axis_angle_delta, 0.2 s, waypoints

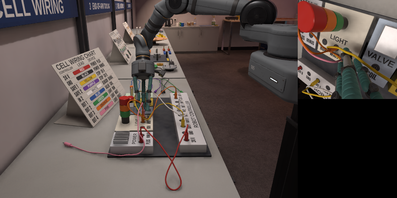R 508 -214 75, 1 54 -84, 85 -44 -28, 28. Base. Camera 474 678 475, 1 -93 -37, -100 0 -2

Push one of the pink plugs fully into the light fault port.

position: -0.1 0.2 -0.4; rotation: -0.47 -0.52 -0.72 0.1
base: 0.0 0.0 0.0
